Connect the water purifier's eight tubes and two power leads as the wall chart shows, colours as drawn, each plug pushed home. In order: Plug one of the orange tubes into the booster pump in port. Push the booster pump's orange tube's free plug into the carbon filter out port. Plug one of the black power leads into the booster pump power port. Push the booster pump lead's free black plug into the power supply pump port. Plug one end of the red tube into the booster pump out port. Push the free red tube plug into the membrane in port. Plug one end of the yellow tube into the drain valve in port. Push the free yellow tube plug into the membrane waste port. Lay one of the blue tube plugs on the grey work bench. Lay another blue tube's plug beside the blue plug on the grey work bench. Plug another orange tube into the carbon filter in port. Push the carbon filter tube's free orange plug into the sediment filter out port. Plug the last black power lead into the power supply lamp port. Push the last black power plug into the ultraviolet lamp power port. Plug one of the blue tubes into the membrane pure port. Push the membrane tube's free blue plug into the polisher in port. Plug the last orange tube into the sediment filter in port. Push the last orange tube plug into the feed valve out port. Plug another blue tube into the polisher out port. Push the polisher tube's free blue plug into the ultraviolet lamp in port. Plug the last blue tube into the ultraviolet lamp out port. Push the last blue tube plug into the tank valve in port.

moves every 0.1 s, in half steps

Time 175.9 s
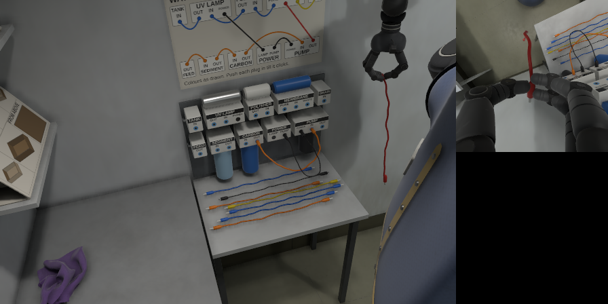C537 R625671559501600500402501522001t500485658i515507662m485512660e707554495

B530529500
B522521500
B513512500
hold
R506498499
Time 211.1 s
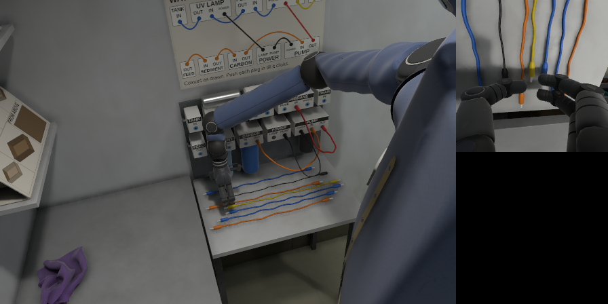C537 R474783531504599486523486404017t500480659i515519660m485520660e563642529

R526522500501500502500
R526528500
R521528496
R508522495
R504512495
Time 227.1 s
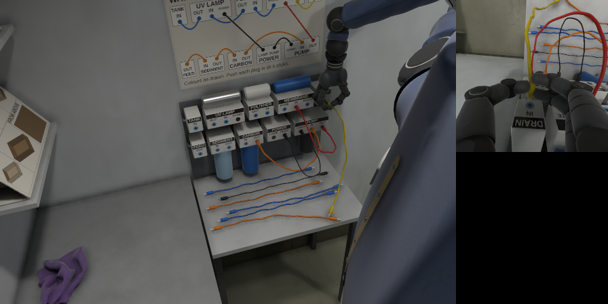C537 R587708579499600506403500475002t500485659i515507661m485512661e668572518

hold
hold
hold
hold
hold
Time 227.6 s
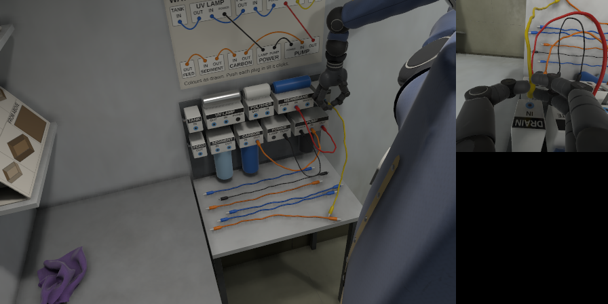C537 R587708579499600506403500475002t500485659i515507661m485512661e668572518

hold
hold
hold
hold
Rm500489494
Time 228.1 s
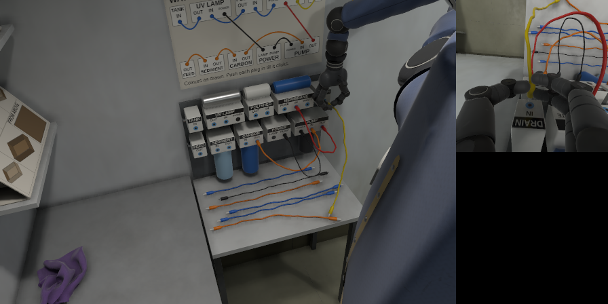C537 R587708579499600506403500475002t500485659i515507661m485512661e668572518

Rm500490495
hold
Rm500489494
R501496497501502502500m500490495
R500498500506500501500
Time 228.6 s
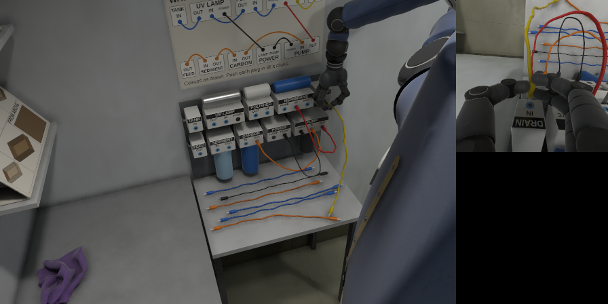C537 R587708579498600506403500475002t500485659i515507661m485512661e668572518

R498498504511500503500m500489494
R496498505512500504500m500490495
R498498504509498504500m500489494
R499498503
R499500503503500501500m500490495
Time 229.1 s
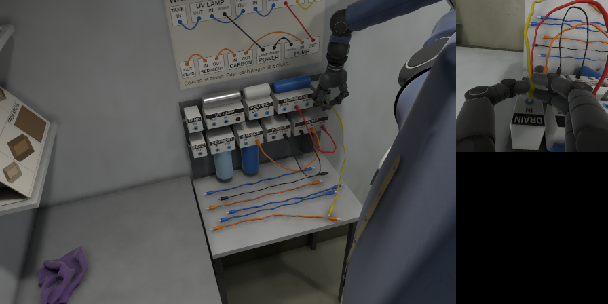C537 R586709581496599514403500474002t500485659i515507661m485512661e669570517

R499502503
R500502504
hold
R501496502
R505496504t500512493i500486492m500487494
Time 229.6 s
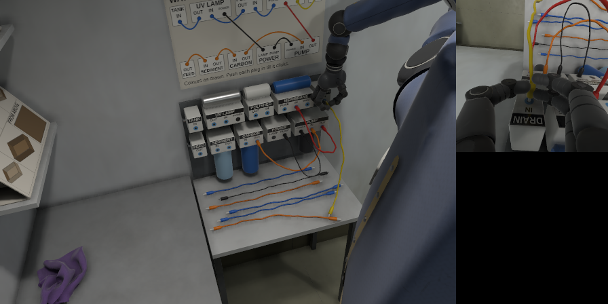C537 R586710583497599514403500475002t500486659i515508662m485512661e669571518

R502496503t500514491i500485491m500487493
R499496506t500515490i500485490m500486492
R498496508
R499496510
R497496511
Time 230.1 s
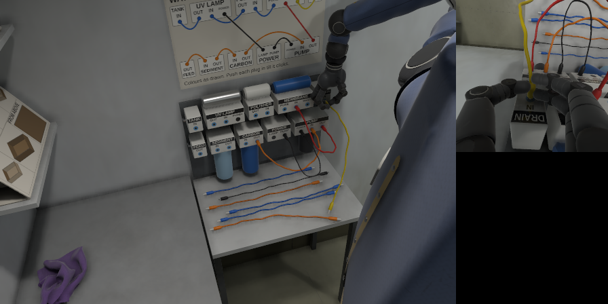C537 R586710585496599514403500474001t500486659i515507662m485513661e668571518

R497496511
R497496514
R495496515
R497496514
R501498497
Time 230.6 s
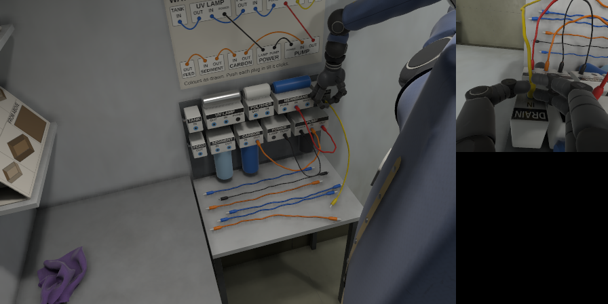C537 R586710586496599514403500474001t500486658i515507662m485513661e667572519

hold
R499498498
hold
hold
hold
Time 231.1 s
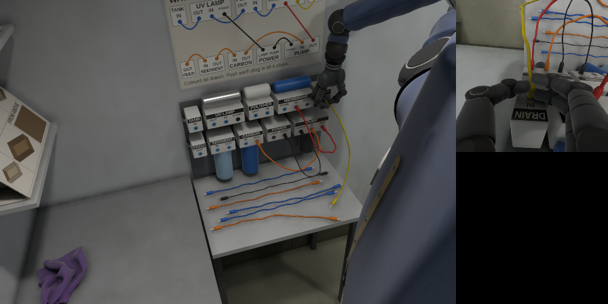C537 R586710586496599514403500475001t500486658i515507662m485513661e667572519

R501496497
hold
hold
hold
hold
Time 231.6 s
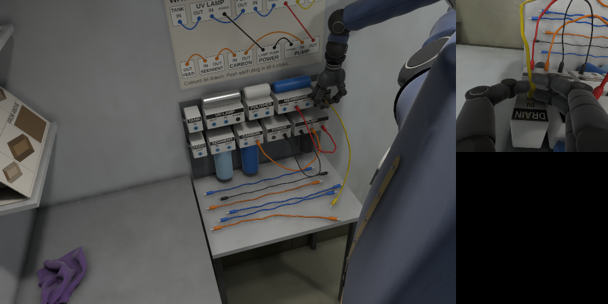C537 R586710586496599514403500475001t500486658i515508662m485513661e668572518

hold
hold
hold
Rt500515491
Rt500513492i500488491m500488493
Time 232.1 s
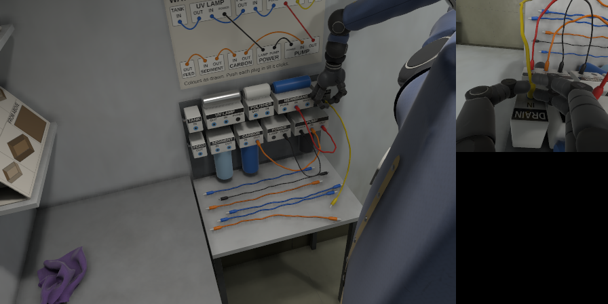C537 R586710586496599514403500475001t500486658i515508662m485513661e668572518

Rt500505496i500498495m500496496
R502496496t500496500i500509498m500504499
Rt500493501i500510498m500506500
Rt500493501i500508497m500506500
Ri500505499
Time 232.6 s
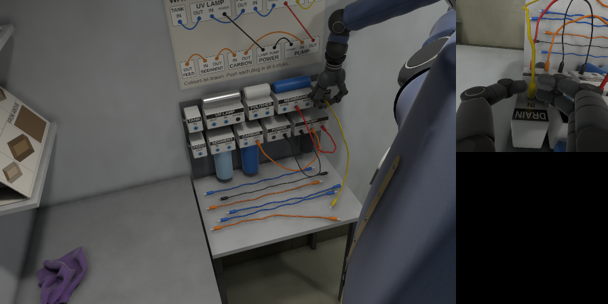C537 R586710586496599514403500475016t500480659i515519660m485519660e668571518

Rt500499500i500502500
Ri500500501m500501500
R500482493m500499500
R501462483m500499500
R509450457501492497500
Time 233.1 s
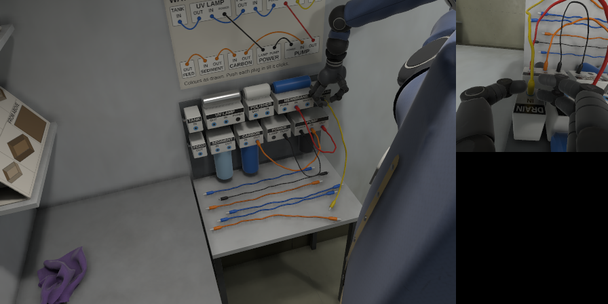C537 R586706585496599514403500475017t500479659i515519660m485519660e669570517

R517454421501480494500
R521474393503466489500
R518498378502452485500t500499500i500501500m500501500e516472481
R510528380501442483500t500498500i500502500m500503500e504492495
R505552398500438481500
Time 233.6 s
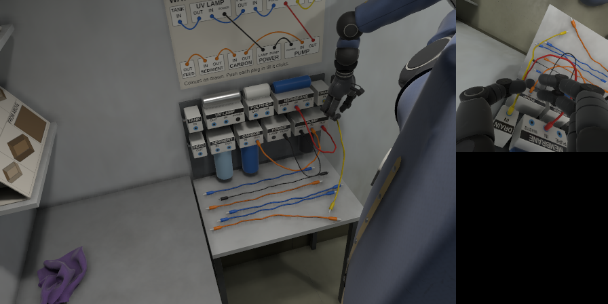C537 R590703557502599517419511442019t500479659i515520660m485520660e675561511

R500570413499436479500
R498580421498436478500t500499500
R496582422498436478500
R494576426498436478500
R497574427495436477500
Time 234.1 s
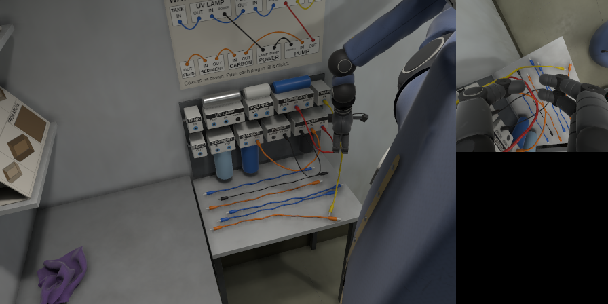C537 R590727534512597520478522405022t500477659i515521660m485522660e664571521

R497578427495436477500
R497580424494438475500
R496582418494438475500
R491590421492438476500
R486600429490440476500
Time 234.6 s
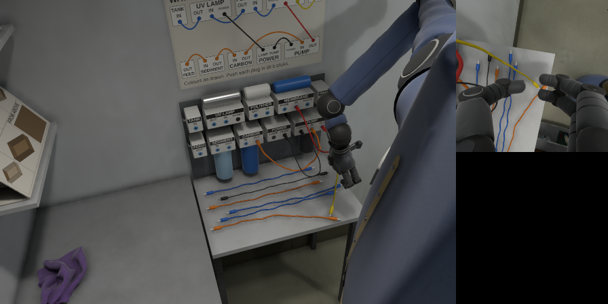C537 R588751514521595523541513410022t500477659i515521660m485522660e647595531

R478600453491448478500
R466592483493458481500
R465580505494468487500e442576505
R473568517496478490500
R484552519500490496500
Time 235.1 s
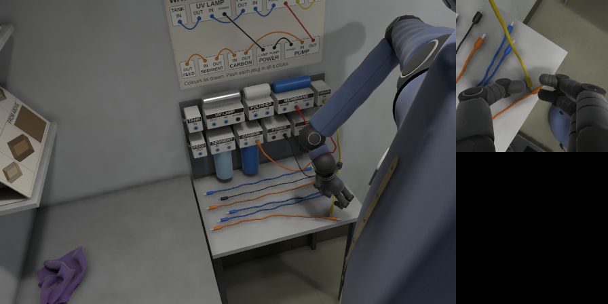C537 R581775513527593525568500427022t500477659i515521660m485522660e630621533

R498538513
R504522507
hold
hold
R499496498500498500500
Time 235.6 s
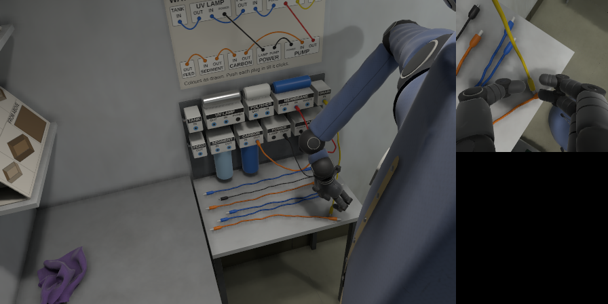C537 R581779514527593525569500427022t500477659i515521660m485522660e628624533

hold
hold
hold
R502502496500496500500
R502506496503492501500
R500508496504486500500
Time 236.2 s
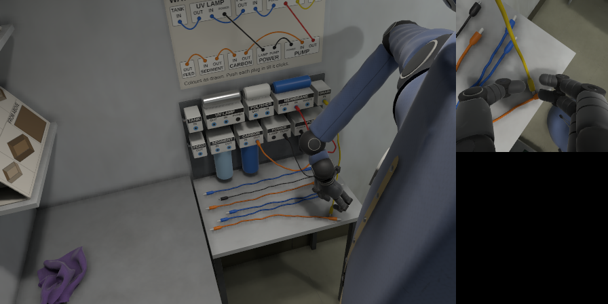C537 R581780514526593526571500430022t500477659i515521660m485522660e628625533

R500506496503482498500
R500506496505482497500
R502508496506482499500
R501510494505480497500
R501508494505480497500
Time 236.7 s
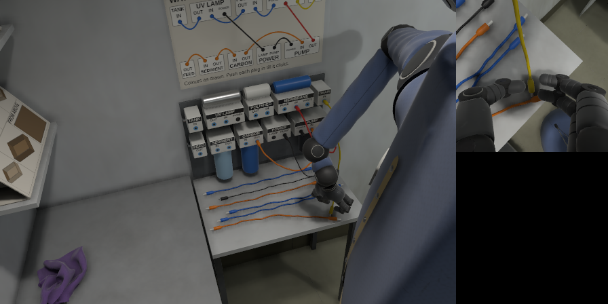C537 R581783514523591534582501443022t500477659i515521660m485522660e627628532

R501508497505482497500
R502510499505484497500
R502514499505486497500
R504518502503490498500
R504520507
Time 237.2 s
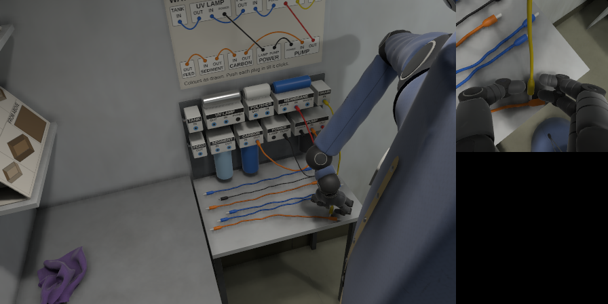C537 R581787515520589541590500456022t500477659i515521660m485522660e626632532

R503518505
R503510501501500502500
hold
R501496497
hold
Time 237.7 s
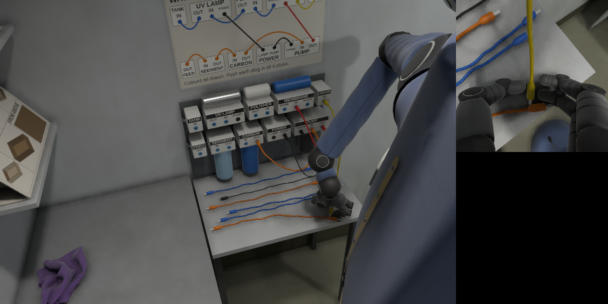C537 R582791516520589542590500456022t500477659i515521660m485522660e626632531

hold
Rt500505500i500495500m500496500
Rm500495500
Rt500505500i500494500
Rt500504500i500494500m500495500
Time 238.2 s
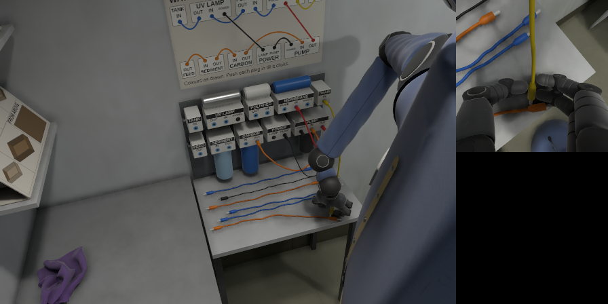C537 R582790516520589542590501456012t500482659i515516661m485517660e626632531

Ri500494500m500495500
Rt500503500i500494500m500495500
Rt500498500i500494500m500501500
Rt500498499i500493499
Ri500493498
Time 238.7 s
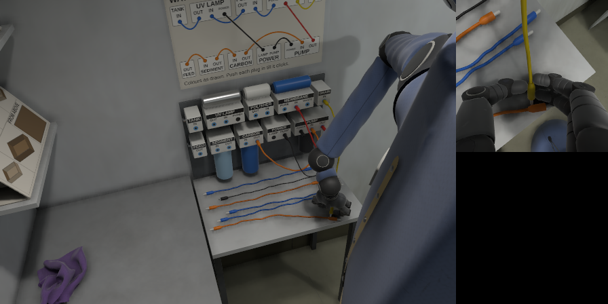C537 R582790516520589542590501456009t500481659i515509661m485517661e626632531

Ri500493498
Rt500505498i500497498m500497498
Rt500510496i500495496m500493497
Rt500514493i500492494m500489495
Rt500514492i500490493m500488494
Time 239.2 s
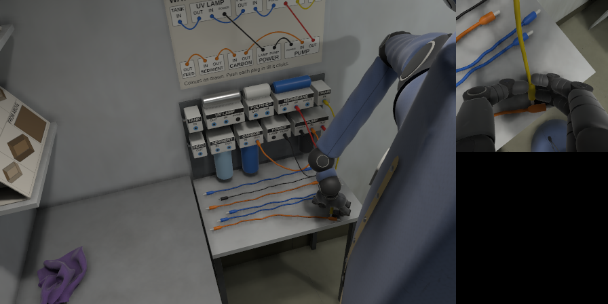C537 R582790516520589542590501456005t500484658i515506660m485515660e626632531

hold
Rt500513493i500489494
R498494497t500513493m500488494
R496476493501502502500
R492452491502508503500t500514492m500487494
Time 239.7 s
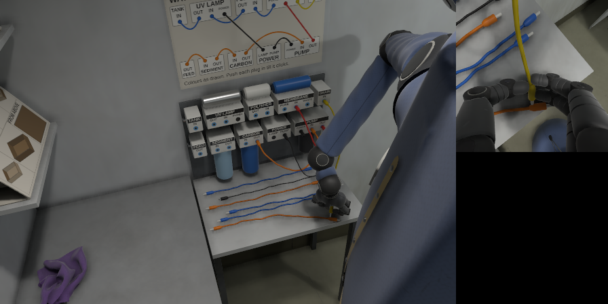C537 R581787516519589542589502455003t500484658i515506659m485515660e626632531

R484430493502518511500i500489493
R475412494501530516500
R471398495500542523500
R470388497501550528500
R478382499500556531500
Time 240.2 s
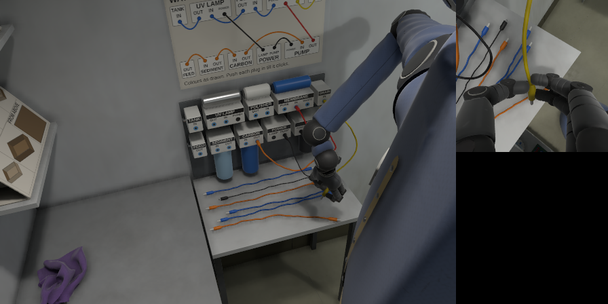C537 R574761515514592536566518427003t500485657i515506659m485515660e633617533

R488380503498558532500
R495380508496562531500
R503384508493562530500
R505384508493564530500
R508388509490564530500e581386459
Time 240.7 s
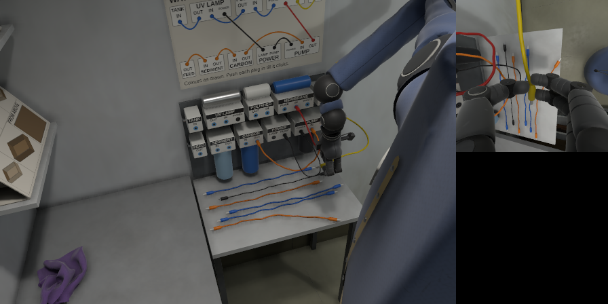C537 R573730517505596526507526404003t500485657i515506659m485515660e651588529

R512390511489564528500e588394448
R513392520488564526500
R510400543485564526500
R505416568484564524500
R498442595483564522500
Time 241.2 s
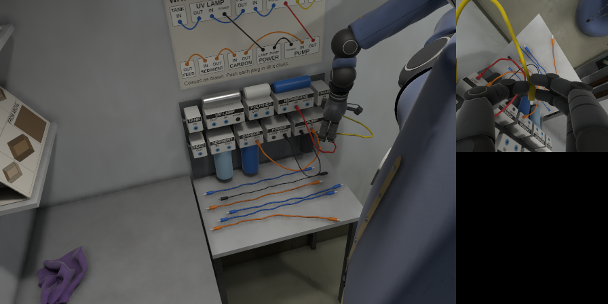C537 R575705529494599515446509416003t500485657i515505659m485515660e671564515

R492472611482564521500
R488496621481564519500e504516500
R487510616483564515500e490530514
R487512607486558511500e482536521
R486508596487548510500
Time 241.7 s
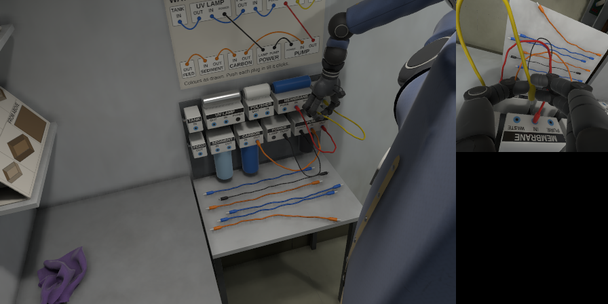C537 R572706557486599505411489456002t500485657i515505659m485515660e672567515

R484506581493536507500
R488506564497522502500
R489506547498512501500
R492504533
R496502517
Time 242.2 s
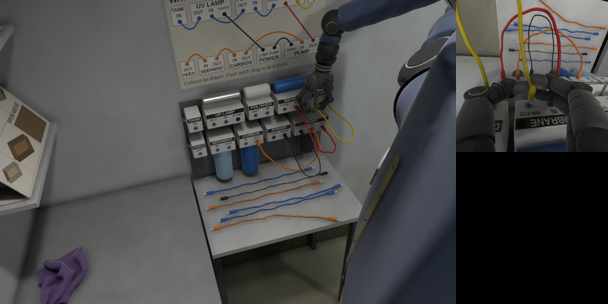C537 R568708575483599502404484476002t500485657i515505659m485515660e666574520

hold
hold
hold
hold
hold
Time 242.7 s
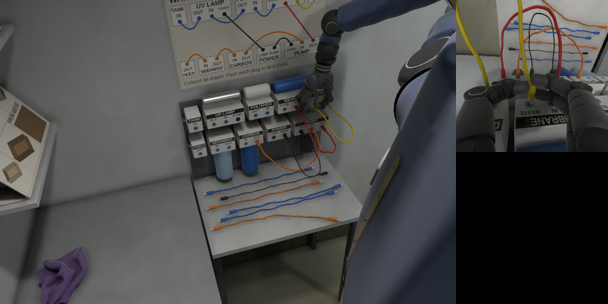C537 R568708575483599503404484475002t500485657i515505659m485515660e666574520

hold
hold
hold
hold
hold
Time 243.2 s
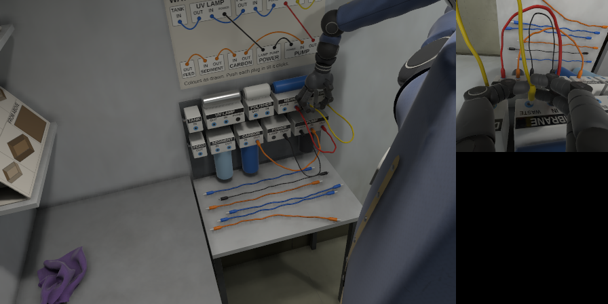C537 R568708575483599503404484475002t500485657i515505659m485515660e666574520

hold
hold
hold
hold
hold
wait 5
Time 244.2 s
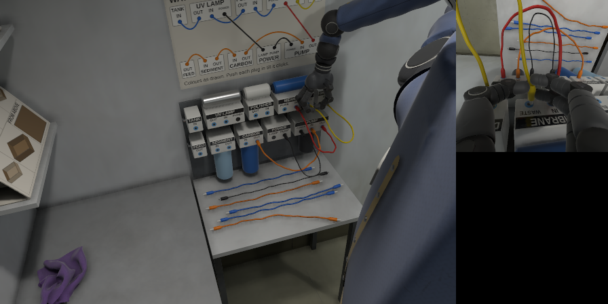C537 R568708575483599503404484475002t500485657i515505659m485515660e666574520

hold
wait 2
R501496497
R500498500497504499500
R500500500496508498500
R499500503494508499500
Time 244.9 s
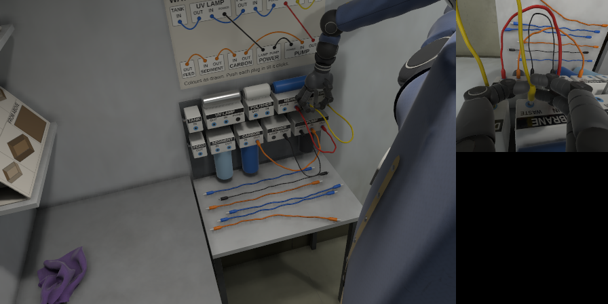C537 R568709576484599502404485478002t500485657i515505659m485515660e665575521

R499500503496506500500
R501500502497504499500
R500500500
R498500501
R499502503
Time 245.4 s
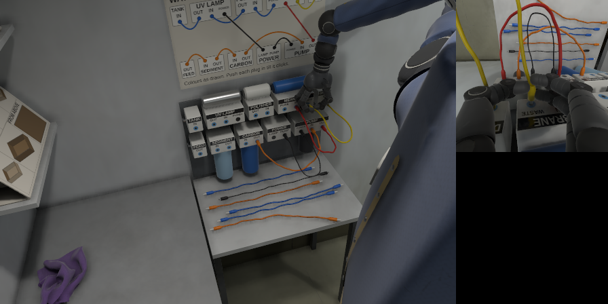C537 R568710577484599500403484482002t500485657i515505659m485515660e663576522

R500500504
R500498504
R500496504
R499496506
R498496508
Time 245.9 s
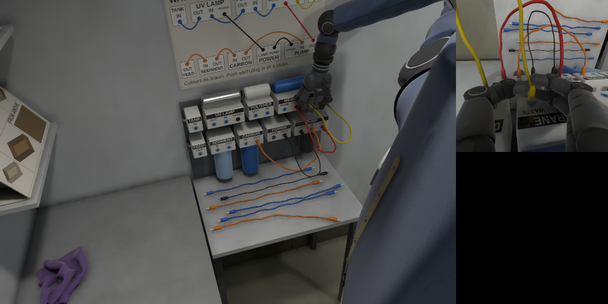C537 R568710578484599500403484482002t500485657i515506659m485515660e663577522

R497496511
R497496511
R497496514
R496496517
R501496497
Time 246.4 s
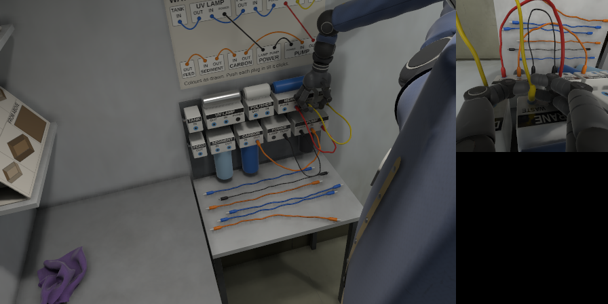C537 R568710580484599500403485482003t500485657i515506659m485515660e662577523

R500496496
hold
hold
hold
hold
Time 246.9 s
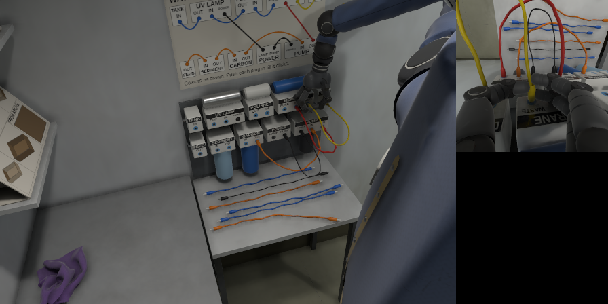C537 R568710579484599500403484482003t500485657i515507660m485515660e662577522

hold
R499492498
R501490497
R502486499
R501486502
R500490504t500514492i500487492m500487493
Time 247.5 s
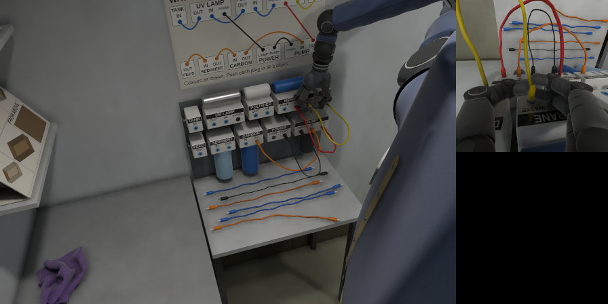C537 R568710579484599500403484482003t500485658i515507660m485515660e662577522

R500490507
R499490510
R498492513m500486493
R496492517i500487492
R496490519
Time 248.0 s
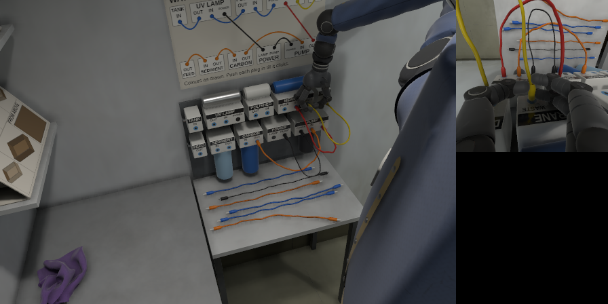C537 R568710580484599500403485482003t500485658i515507661m485515661e662577523

R502498499500500500500
hold
hold
hold
hold
hold
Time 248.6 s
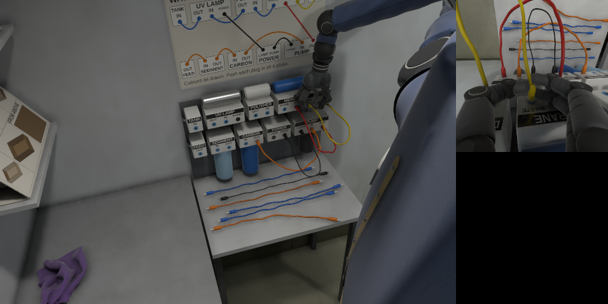C537 R568710580484599500403485482003t500485658i515507661m485515660e662577523

R501496497500500500500
hold
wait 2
R501496497500500500500
hold
hold
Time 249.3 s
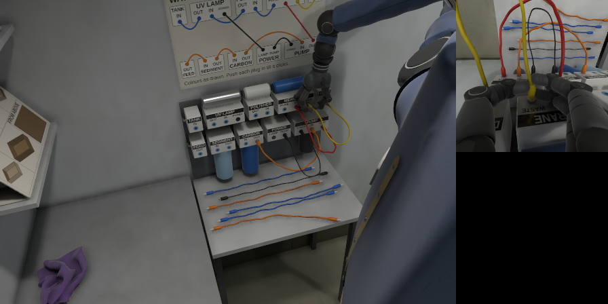C537 R568710580484599500403485481003t500485658i515507661m485515660e662577522

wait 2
Rt500513493i500488492m500487494
Rt500507496i500496495m500493496
Rt500498500i500507498m500500499
R501496497497500499500t500495501i500511499m500503500
Rt500495501i500510498m500503500
R501496497500500500500t500496501
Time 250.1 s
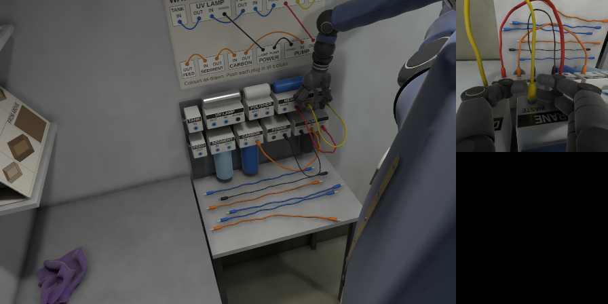C537 R568710580485599499403485482015t500481658i515518660m485518660e662577523

Rt500498500i500502500
Rt500500501
R502498499500498500500t500501500
R504500502501492502500
R504500502503492501500
